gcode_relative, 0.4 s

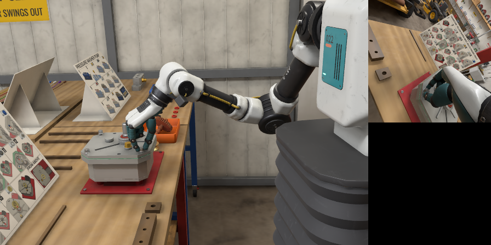R 455 -350 1019, 6 -16 -98, 96 29 1, 0, tips 16 36 124, 16 58 126, 6 44 66, -10 40 58, -21 40 53. Base. Camera 421 696 1442, -8 -94 -32, -99 10 -4

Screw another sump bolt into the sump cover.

G91 G1 X0.6 Y-1.1 Z0.3 A13.7 B2.1 C-46.9 S0.2
M100 (thumb) -1.1 -1.0 -0.6
M100 (index) -0.9 1.1 1.0
M100 (middle) 0.2 1.2 -3.2
M100 (ring) -0.9 1.6 -1.4
M100 (little) -0.3 1.3 -2.1
